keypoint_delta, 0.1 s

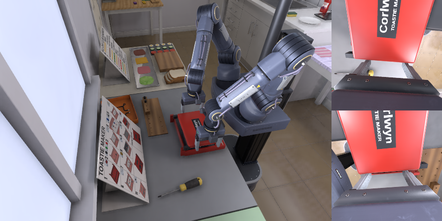R 135 766 806, 0 100 3, -98 1 -20, 90. L 185 765 573, 1 100 -1, 98 -1 20, 90. Base. Camera 1691, -1 69 73, 100 1 0

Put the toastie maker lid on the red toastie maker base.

R498497504496500493504499495 L494499516493500503502499505 B500500500
